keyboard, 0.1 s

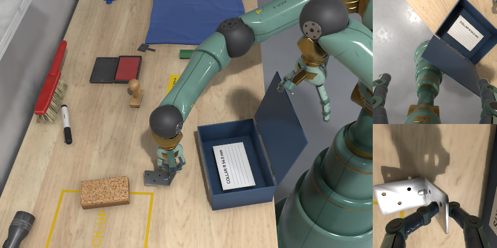R -67 798 533, 0 100 0, 99 0 14, 0, tips 0 0 92, 0 6 96. L 180 534 492, 0 100 0, -66 0 75, 83, tips 0 50 96, 0 -49 97. Camera 847, -3 77 64, 100 4 0

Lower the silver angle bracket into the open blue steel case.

R> d1 r7
